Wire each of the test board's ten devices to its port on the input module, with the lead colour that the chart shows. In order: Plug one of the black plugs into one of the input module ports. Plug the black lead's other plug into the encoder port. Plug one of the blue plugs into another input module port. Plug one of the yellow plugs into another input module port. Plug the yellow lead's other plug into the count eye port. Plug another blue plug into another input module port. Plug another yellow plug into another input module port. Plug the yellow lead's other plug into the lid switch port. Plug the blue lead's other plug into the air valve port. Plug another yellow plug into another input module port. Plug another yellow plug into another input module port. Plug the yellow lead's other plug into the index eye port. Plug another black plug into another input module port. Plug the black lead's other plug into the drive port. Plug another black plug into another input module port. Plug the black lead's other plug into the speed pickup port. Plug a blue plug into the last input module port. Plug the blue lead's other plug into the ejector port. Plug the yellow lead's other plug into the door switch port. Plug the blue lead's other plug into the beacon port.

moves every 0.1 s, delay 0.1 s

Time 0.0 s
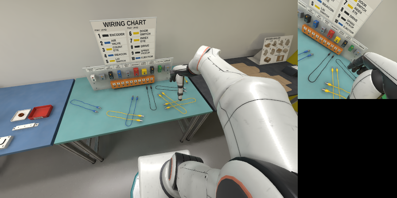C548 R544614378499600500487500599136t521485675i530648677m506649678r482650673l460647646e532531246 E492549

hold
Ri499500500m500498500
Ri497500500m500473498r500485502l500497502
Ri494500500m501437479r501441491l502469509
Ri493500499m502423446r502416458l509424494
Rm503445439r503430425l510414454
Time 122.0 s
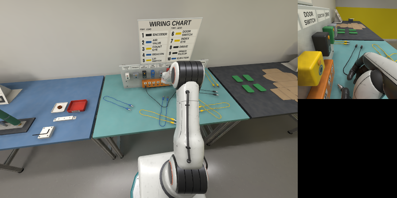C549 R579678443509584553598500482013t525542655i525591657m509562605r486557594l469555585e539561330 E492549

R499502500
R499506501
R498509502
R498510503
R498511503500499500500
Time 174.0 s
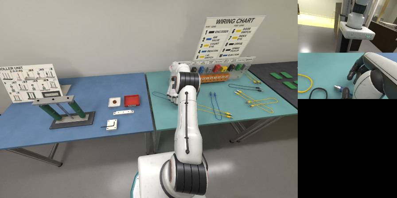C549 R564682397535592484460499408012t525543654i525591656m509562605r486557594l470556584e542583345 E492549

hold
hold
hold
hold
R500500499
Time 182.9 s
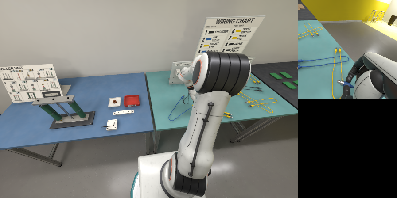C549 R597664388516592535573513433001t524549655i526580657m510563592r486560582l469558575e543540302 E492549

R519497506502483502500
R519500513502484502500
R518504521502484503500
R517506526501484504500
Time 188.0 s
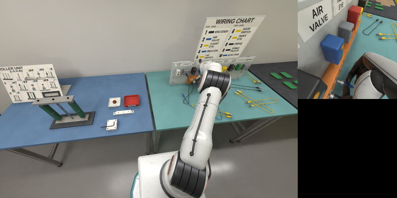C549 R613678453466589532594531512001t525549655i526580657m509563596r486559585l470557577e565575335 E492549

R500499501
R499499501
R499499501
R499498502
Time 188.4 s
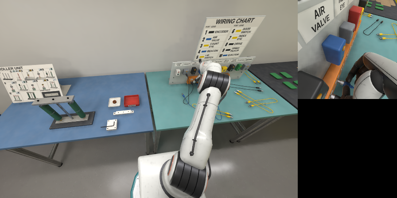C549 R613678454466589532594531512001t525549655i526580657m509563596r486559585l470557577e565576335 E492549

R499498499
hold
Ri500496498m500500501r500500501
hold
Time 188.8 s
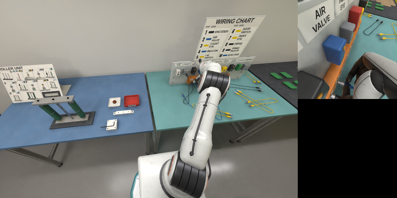C549 R613678454467589532594531512000t525550655i526580657m509562596r486559585l470557577e565576335 E492549

hold
hold
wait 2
R500498497
R500498495
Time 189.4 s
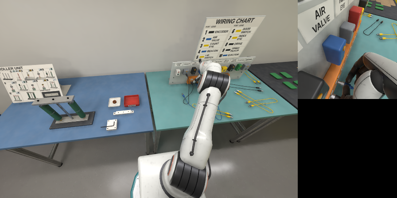C549 R613678454466589532594531512000t525550655i526580657m509562596r486559586l470557577e565575335 E492549

R500498494
R500499495
R500499495
R500499495
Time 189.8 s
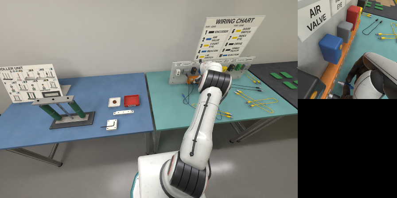C549 R613678452467589532594531512000t525550655i526580657m509562596r486559586l470557577e565574334 E492549

R500499495
R500499495
R500499495
hold
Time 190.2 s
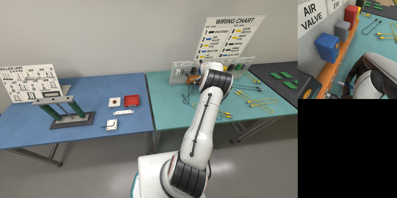C549 R614678450467589532594531512000t525550655i526580657m509562596r486559586l470557577e565572333 E492549

R499499498
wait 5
R499498499
hold
hold
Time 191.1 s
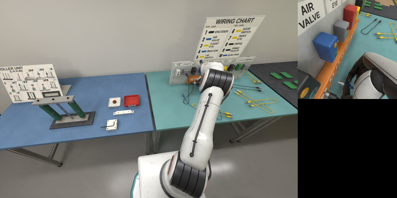C549 R614678450466589532594531512000t525550655i526580657m509562596r486559586l470557577e565572333 E492549

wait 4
R499498500
R499498502
R499498503
R499499502
R499499502
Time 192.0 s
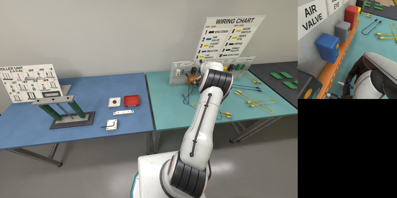C549 R614678451467589532594531512000t525550655i526580657m509562596r486559586l470557577e565573334 E492549

R499498503
R499499503
R500499502
R500499501
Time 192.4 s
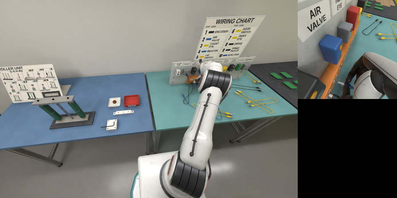C549 R613678452466589532594532512000t525550655i526580657m509562596r486559586l470557577e565575335 E492549

hold
R499499499
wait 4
R500498500
R500497500
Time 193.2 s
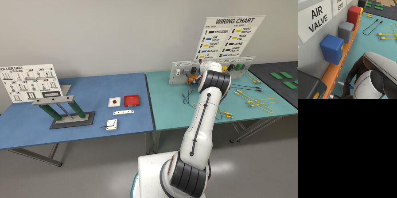C549 R613678453467589532594531512000t525550655i526580657m509562596r486559586l470557577e565575335 E492549

R499498500
R499499501
hold
R499499500
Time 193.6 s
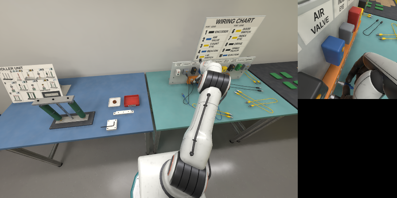C549 R613678454466589532594531512000t525550655i526579657m509562596r486559586l470557577e565575335 E492549

hold
R499499500
hold
R499498500
R499498500
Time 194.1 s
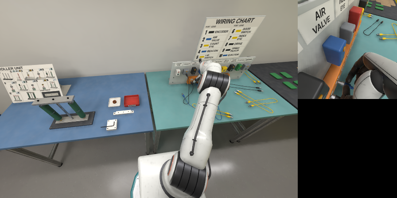C549 R613678454466589532594531512000t525550655i526580657m509562596r486559586l470557577e565576335 E492549

R500499500
R500499500
R500498500
R499498501t500503498i501497499
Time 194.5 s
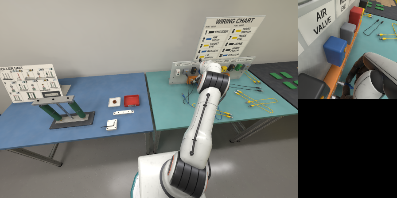C549 R613678455466589532594531512000t525550655i526579657m509562596r486559586l470557577e565576336 E492549

hold
hold
R500498501
R499498501
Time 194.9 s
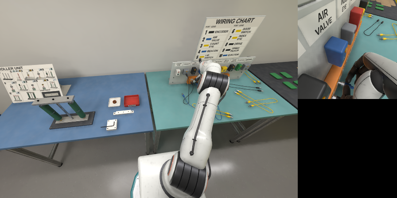C549 R613678455466589532594531512000t525550654i526580657m509562596r486559586l470557577e565577336 E492549

R499499499
hold
hold
hold
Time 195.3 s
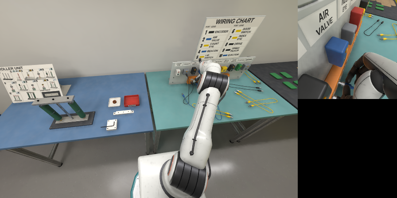C549 R613678455466589532594531512000t525550654i526579657m509562596r486559586l470557577e565577336 E492549

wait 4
R499498499t501504499i500496498m500500499r500500498l500500499
R498498499m500500497r500501497l500501498
Rt501505499i500495498m500500496r500501496l500501497
Rt501505498m500501496
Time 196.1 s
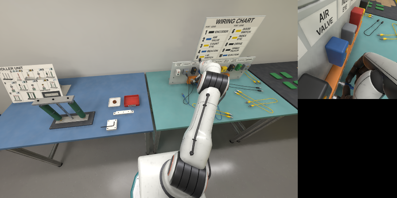C549 R613678455467589532594531512000t525550655i526579657m509562594r486560583l469558575e565577336 E492549

Rr499501498l500501498
hold
R499499500
R499499501
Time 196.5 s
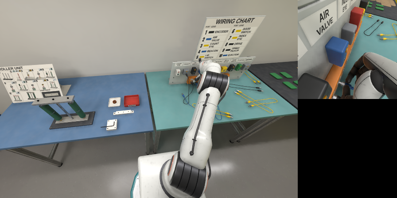C549 R613678455466589532594531512000t525550655i526579657m509563591r485561581l469559574e565577336 E492549

R499499501
R499499501t501506497i501495497m500500499r500500499
Rt501507497i501494497m500500498r500501498l501500499
R499499499t502508496i502493496
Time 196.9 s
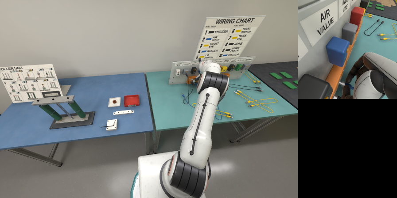C549 R613678456466589532594531512000t524550655i526579657m509563590r485561581l469559573e565577336 E492549

Ri501493496
hold
hold
hold
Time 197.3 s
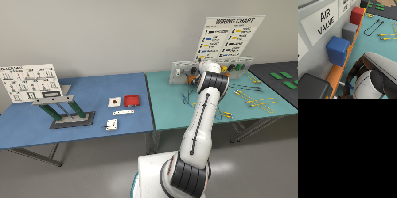C549 R613678456466589532594531512000t525550655i526579657m509564589r486561580l469559572e565577336 E492549

hold
Rt501505498i501496498m500501499r500500499
Rm500501500
Rt501507497i501494497m500500501r500499500
Rt502509496i502492496
Rr500501500
R499499500t502510496i502491495m500500499
Rt501512495i501489494
Rt502514494i502487493
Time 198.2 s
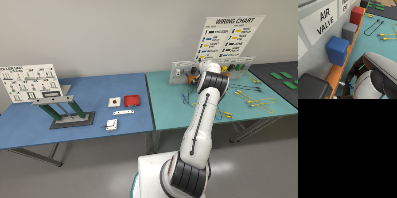C549 R613678456466589532594531512000t525550655i527579657m509564589r486561580l469559572e565577336 E492549

Rt503515493i503485492
Rt503517491i503484490
R499498500t503519490i502482489r499500499
hold
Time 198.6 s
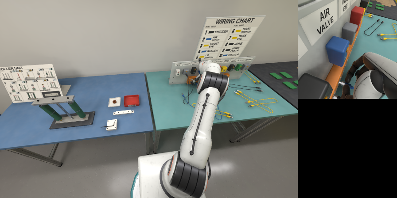C549 R613678456466588532594531512000t524550655i526579657m509564589r486561580l469559572e565577337 E492549

Rt503517491i503484490l500501500
Rt504519490i504482489
Rt503516492i503485492
Rt503512494i502489494m500501498r500501498l500500499
Rt503509495i502491495m500501499
Rr500500499
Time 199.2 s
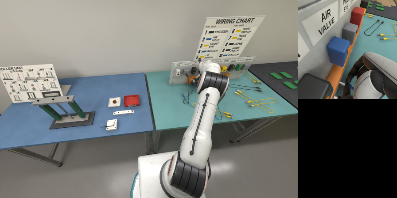C549 R613678456466589532594531512000t524550655i526579657m509565588r485562578l468560571e565577336 E492549

Rm500500501
R499499501t503511495r500500501l501500501
Rt503513494i502489494
Rt502514493i502487493
Rt503516492i503486492
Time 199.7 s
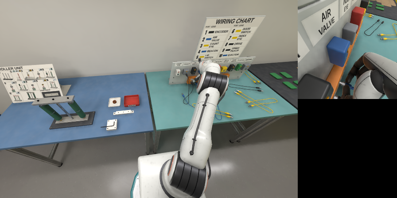C549 R613678456467589532594531512000t525550655i526579657m509565588r486562579l468560572e565577337 E492549

R499499500t503518491i503484491
R499499501t503519491i503483490
hold
Rt503519490
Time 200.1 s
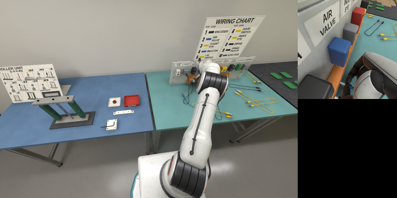C549 R613678456467589532594531512000t525551655i529579658m509565588r486562579l468560572e565578337 E492549

Ri498481488
hold
R498499500
hold
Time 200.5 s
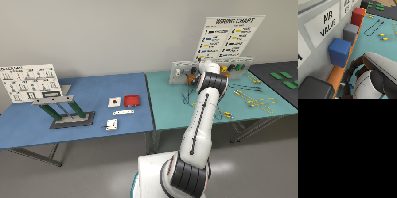C549 R613678457467589532594531511000t523551655i529579658m509565588r486562579l468560572e565578337 E492549

Rt507518490i501481489
hold
Ri502482489
Rt505518491i503484491
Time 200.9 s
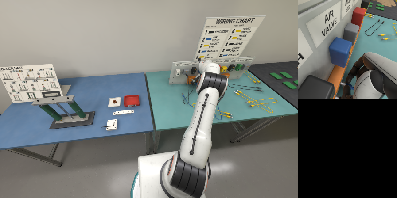C549 R612678457466589532594531512000t525550655i526579658m509565588r486562579l468560572e565578337 E492549

Rt505519490i504483490
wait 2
Rt503513494i502488494
Rt500503499i500497499
Rt500499500i500501500
Rt500498500i500502500
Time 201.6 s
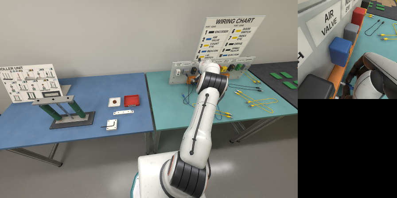C549 R613678457467589532594531512000t524550656i526579658m509565588r486562579l468560572e565578337 E492549

Rt501497500i500503500
Rt500497500i499503500
Rt500495499i499507499m500499504r500499502l500499502
Rt499498499m500498510r500497508l501496504
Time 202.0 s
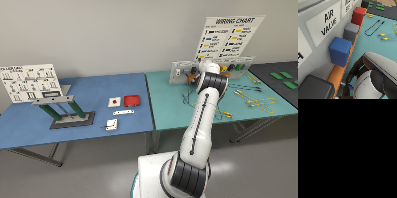C549 R613678457466589532594531512005t525547656i525582658m509564589r486562579l468560572e565578337 E492549

Rt500500499i500504499m500497510r500498505l501497508
Rm500499510r500496506l501499505
Rt500501500i500499500m500500507r500497505l501500503
Rm500500503r500498505l501500502
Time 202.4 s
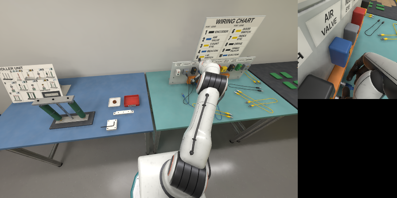C549 R613678457466589532594531512008t525546654i525588657m509561601r486557587l469557579e565578337 E492549

Rm500500503l500500502
R499500497r500500503l500500502
R499501496r500501502l500500502
R499501495r500501502l501500502
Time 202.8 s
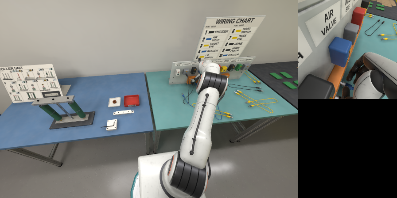C549 R613678456466589532594531512007t524546655i525587657m509561605r486556592l469556582e565578337 E492549

R499500495l501500502
R499500496r500500501
R498501496l500499501
hold
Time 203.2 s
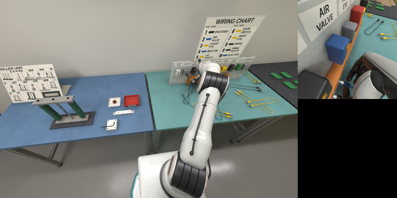C549 R612679455467589532594531512007t524546655i525587657m509561605r486557593l470556584e565577336 E492549

hold
R500497499t500501500i500498500
R501497499t500505500i501495500
R500497499i501494500
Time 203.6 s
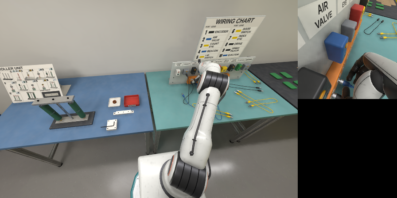C549 R612679454467589532594531512006t525547655i525586657m509561605r486557594l469555584e565576336 E492549

Rt500504500i501494500
Rt500498500i500494500
Rt500500499i500497498
Rt501505497i501495496m500500496r500501497l501501497
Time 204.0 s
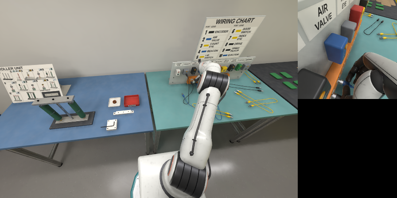C549 R612679454467589532594531512001t524549655i526580658m509561605r486557594l469555584e565576336 E492549

Rt501511495i502492494m500499495r500500496l501501496
Rm500500495r500500496
R500498499t501510496i502491496m500500495r500500496l501501496
Ri501491496m500500495r500500496
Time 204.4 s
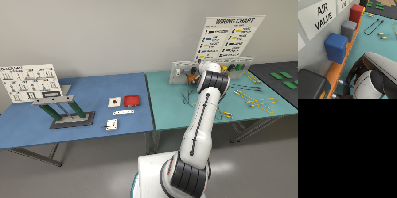C549 R612679454466589532594531512000t525551654i526580656m509561600r486557590l470556580e565576336 E492549

Rm500500496r500501496l501501497
Rm500500496r500501496l500501497
Rm500500496r500501496l500501497
Rm500500496r500501496l500501497
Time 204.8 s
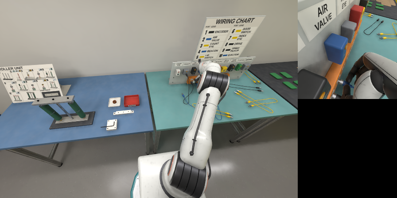C549 R612679454466589532594531512000t525551654i526580656m509561594r486558585l470558576e565576336 E492549

Rm500501497r500501497l500501497
Rt501512495i502489494m500502498r499502498
Rt502516493i503485492r499502498
R499499500t502516492m500501499
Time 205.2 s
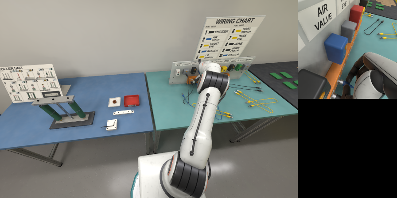C549 R612679454466589532594531512000t524551654i526580656m509563590r486559581l469559573e565576336 E492549

R499499501t502517492i503483491m500501499r500502499
hold
Rr500501499
hold
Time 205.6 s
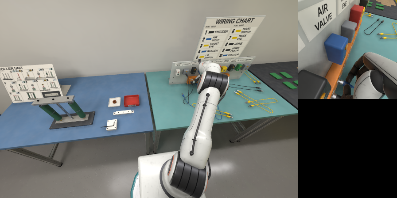C549 R613679455466589532594532511000t524552654i526579656m509564589r486561580l469559572e565576336 E492549

hold
hold
hold
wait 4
R498498502
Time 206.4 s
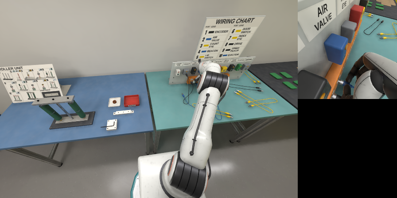C549 R613679455466588532594532511000t524552654i526579656m509564589r486561580l469559572e565576336 E492549

R498498503
R498499504
R497499504
R497498504
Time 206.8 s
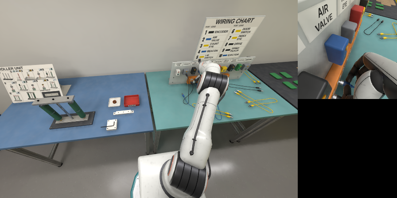C549 R613679455466588532594532511000t523552654i526580656m509564589r486561580l469559572e565577337 E492549

R497498505
hold
R497499505
Rt506517492
R497499505
